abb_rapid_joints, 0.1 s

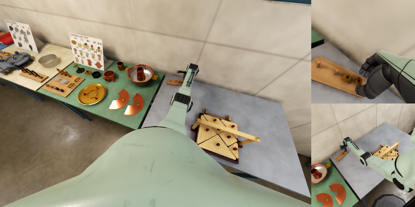R joints 24 52 39 4 -55 -6, 831 -294 873, 0 0 -100, 95 -32 0, 36, tips 20 28 149, 31 83 150, 8 83 150, -13 48 79. Torso joints 638. Base. Camera 100 -1 1604, 53 -1 -84, -1 -100 0
MoveAbsJ [23.5,52.2,38.9,3.7,-54.5,-6.3], vmax, fine, tool0;
g_MoveTo 35.8;
Set_thumb [19.6,28.4,149.0];
Set_index [31.0,83.3,150.0];
Set_middle [8.2,83.3,149.9];
Set_ring [-13.4,48.4,79.4];
Set_torso [638.1];
Set_base [0.0,0.0,0.0];

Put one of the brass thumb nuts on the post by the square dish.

MoveAbsJ [23.5,52.7,37.3,3.8,-53.3,-6.4], vmax, fine, tool0;
Set_thumb [19.3,28.2,149.1];
Set_index [30.8,82.7,150.0];
Set_middle [8.2,83.3,149.2];
Set_ring [-13.4,48.6,79.0];
Set_base [-0.1,0.0,0.0];
